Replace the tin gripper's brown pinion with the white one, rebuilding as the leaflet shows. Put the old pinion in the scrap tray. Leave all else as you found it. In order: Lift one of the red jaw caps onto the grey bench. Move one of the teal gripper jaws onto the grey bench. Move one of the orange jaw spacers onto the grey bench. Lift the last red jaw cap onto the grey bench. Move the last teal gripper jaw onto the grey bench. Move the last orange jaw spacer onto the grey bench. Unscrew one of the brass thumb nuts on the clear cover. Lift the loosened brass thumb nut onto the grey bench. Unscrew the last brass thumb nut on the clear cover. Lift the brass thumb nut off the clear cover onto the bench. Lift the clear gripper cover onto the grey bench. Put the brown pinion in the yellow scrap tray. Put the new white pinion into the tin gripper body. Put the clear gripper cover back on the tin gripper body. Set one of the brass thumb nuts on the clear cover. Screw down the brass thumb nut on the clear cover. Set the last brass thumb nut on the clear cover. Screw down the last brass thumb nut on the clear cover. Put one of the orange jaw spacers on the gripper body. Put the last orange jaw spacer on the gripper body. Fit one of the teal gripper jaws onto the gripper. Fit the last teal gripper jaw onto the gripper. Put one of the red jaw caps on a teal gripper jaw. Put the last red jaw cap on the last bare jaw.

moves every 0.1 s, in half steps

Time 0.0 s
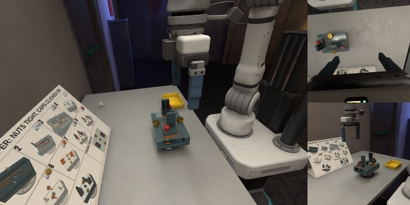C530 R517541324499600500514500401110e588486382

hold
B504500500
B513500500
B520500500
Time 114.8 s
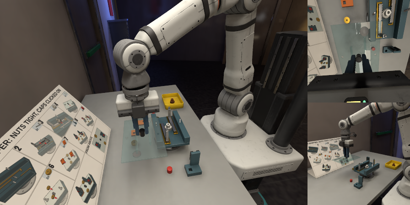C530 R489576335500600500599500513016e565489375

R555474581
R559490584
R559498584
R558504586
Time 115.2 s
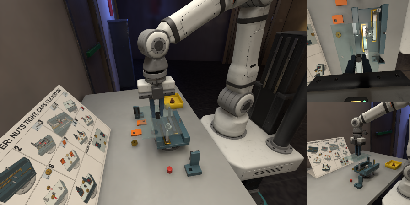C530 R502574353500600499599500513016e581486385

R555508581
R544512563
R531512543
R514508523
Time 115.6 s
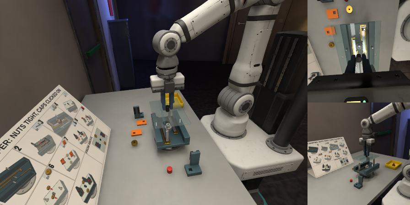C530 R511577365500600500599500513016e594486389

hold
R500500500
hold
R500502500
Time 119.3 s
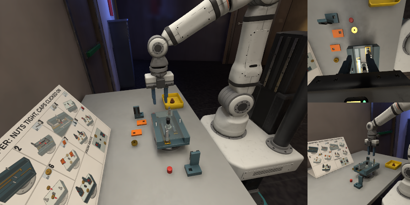C530 R504583387500600499599500513038e587486388

R472564575
R479582558
R487596538
R494598521
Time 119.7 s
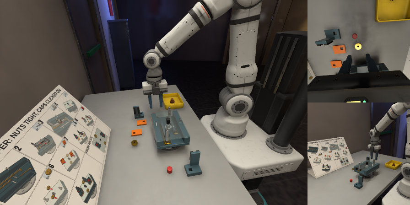C530 R499599400500600499599500513038e573487389

R497584510
R499562504
R502534501
hold
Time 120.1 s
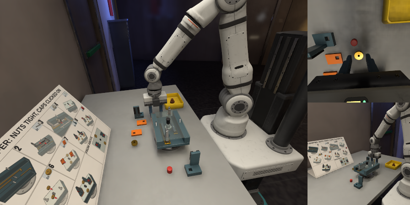C530 R499613401500600500599500514038e563489391

R500500500
hold
hold
hold
R500510500
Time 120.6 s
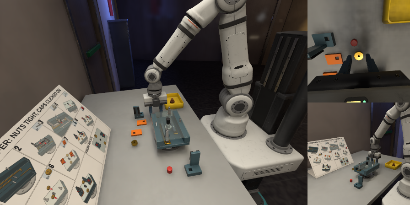C530 R499613401500600500599500514038e563489391

R500518500
R499522502
R499518502
R500510500
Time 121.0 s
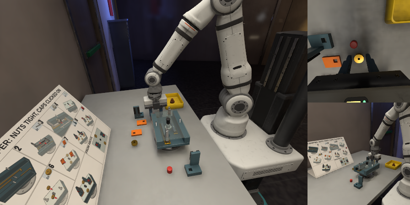C530 R499617401500600500599500514038e560490392

hold
hold
R500498500500500500461
hold
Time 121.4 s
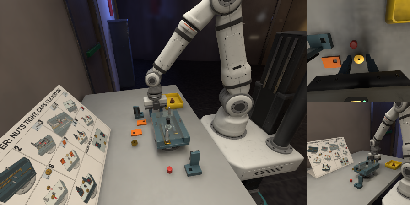C530 R499617401500600500599500514038e560490392

R500500500
hold
hold
hold
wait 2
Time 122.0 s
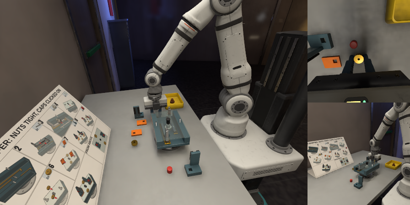C530 R499617401500600500599500514026e560490392

R500472500
R499440496500498500500
R501412488500484500500
R500400477500464500500
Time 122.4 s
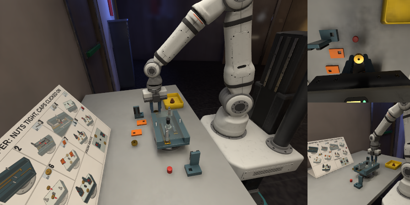C530 R499603399500600500598500522026e569487390

R499400460498438499500
R500412442498414499500
R502440421500398500500
R504468403500390500500
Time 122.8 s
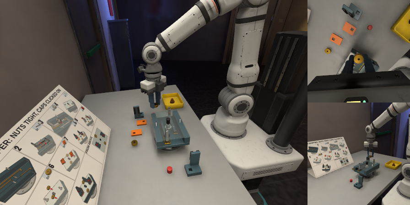C530 R499587385500600501564500577026e580486388

R502490394498394499500
R501502396498404499500
R502508415498426499500
R502510438498450499500
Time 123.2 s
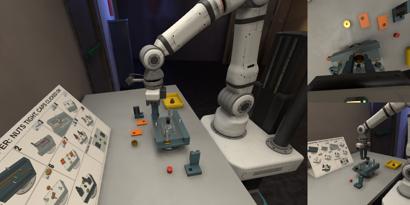C530 R499587366500600501506499600026e579486385

R501508469498476499500
R499504489
hold
R500500500
R500502500
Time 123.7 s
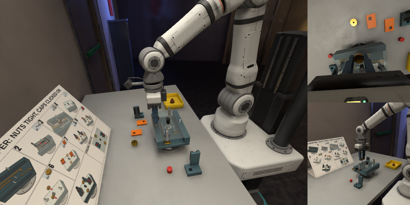C530 R498588363500600500500500600026e577486385

R502510501
R500520500
R500524500
R500522500
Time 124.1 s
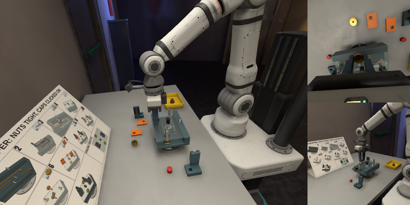C530 R499591363500600500500500600026e576486384

R500512500
R500504500
hold
hold
R500504500500548500500
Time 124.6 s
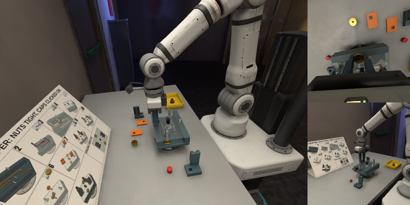C530 R499592363500600500503500600026e575486384

R500504500500598500500
R500504500500618500500
R500504500500620500500
R500504500500620500500
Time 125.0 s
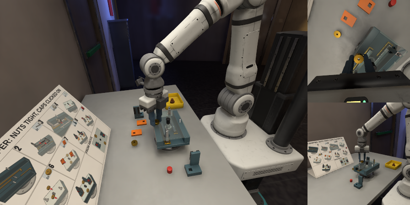C530 R499593363500600500578500563026e575486384

R500504500500620500500
R500504500500622500500
R500504500500622500500
R500504500501620498500
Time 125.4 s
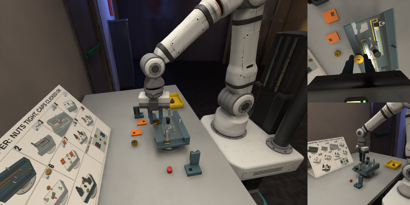C530 R499593363500600500598500479026e575486384

R500504500501620498500
R500504500500620500500
R500502500501620498500
R500502500501622498500
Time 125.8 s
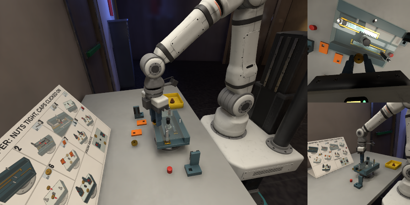C530 R499593363500600500546500411026e575486384

R500502500500622500500
R500502500500620500500
R500502500501620498500
R500502500501620498500
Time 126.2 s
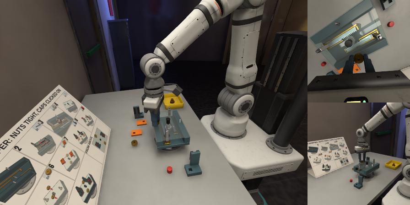C530 R499593363500600500460500408026e575486384

R500502500502622499500
R500502500502622499500
R500502500501620498500
R500502500500620500500
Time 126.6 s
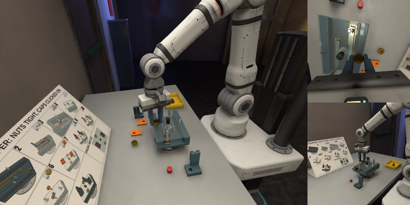C530 R499593363500600500404500473026e575486384

R500502500502620499500
R500502500501620498500
R500502500500620500500
R500502500500620500500
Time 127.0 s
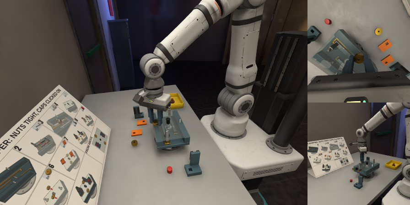C530 R499593363500600500418500557026e575486384

R500502500501612498515
R500502500501572498513
hold
R500500500500504500500
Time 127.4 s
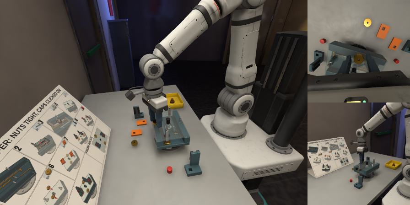C530 R499593363500600500449500586039e575487384

hold
hold
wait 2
R500500500500450500500
R501500502500402500500
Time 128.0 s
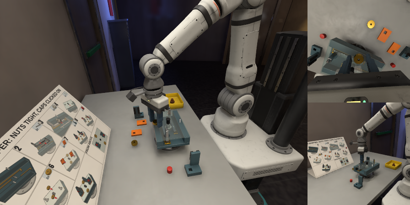C530 R498593363500600500430500571039e574487384

R502498501500382500500
R500498500498382501500
R500500500498382499500
R499500502500380500500
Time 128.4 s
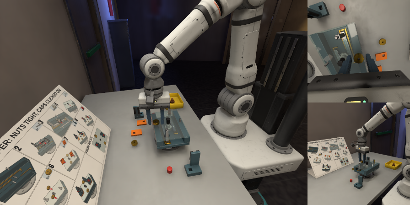C530 R499593363500600500400500492039e575486384

R500500500500380500500
R500500500498382499500
R500500500498382499500
R500500500500380500500
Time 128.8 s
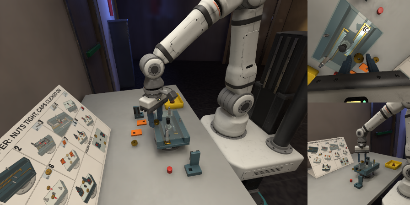C530 R499593363500600500443500418039e575486384

R500500500500380500500
R500498500500382500500
R500498500498382499500
R500500500498380499500
